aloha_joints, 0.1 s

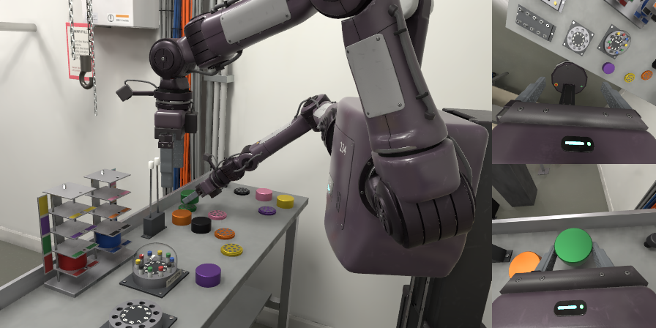R joints 2 90 -44 74 0 0 -76, 491 -704 852, 71 -28 -64, -36 -93 0, 66. L joints 159 -4 -136 95 -28 65 -162, 443 -31 1171, 0 0 -100, 0 -100 0, 110. Torso joints 728. Base. Camera 312 738 1424, -1 -96 -29, -100 -1 6
[2.783, -0.069, -2.375, 1.657, -0.481, 1.131, -2.836, 1.00, 0.037, 1.578, -0.769, 1.298, 0.001, -0.003, -1.327, 0.60, 0.728, 0.000, 0.000, 0.000]

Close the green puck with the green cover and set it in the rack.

[2.785, -0.067, -2.374, 1.660, -0.482, 1.130, -2.835, 1.00, 0.075, 1.485, -0.730, 1.215, -0.051, 0.016, -1.415, 0.51, 0.728, 0.000, 0.000, 0.000]
